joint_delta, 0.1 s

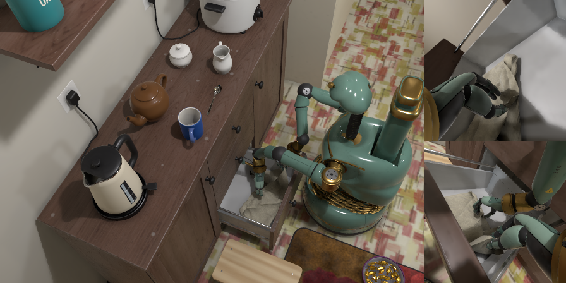R joints 107 -1 54 120 45 51 -54, 298 68 236, -18 15 -97, 92 37 -11, 0, tips 11 34 106, 17 40 105, 2 39 106. L joints 91 -10 13 58 137 71 -21, 383 176 143, -3 2 -100, 46 -89 -3, 20, tips 13 -22 104, 17 -55 105, 4 -55 105. Torso joints 59. Camera 16 1059 2068, 30 -46 -84, -90 -42 -10

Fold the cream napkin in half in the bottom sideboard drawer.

R500500500500499500500500t502515495i499491496m501495497 L439488498404502534489498t500498500i500502500m499500500
